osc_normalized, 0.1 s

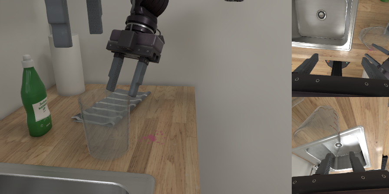R 497 -150 177, 24 47 -85, -94 34 -7, 45. L 512 -6 315, 0 0 -100, 0 -100 0, 110. Camera 361 350 360, 16 -92 -37, -99 -16 -3

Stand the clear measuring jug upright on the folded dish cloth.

[-0.015, -0.016, -0.063, 0.000, 0.000, 0.000, 0.18, 0.000, 0.000, 0.000, 0.000, 0.000, 0.000, -1.00]
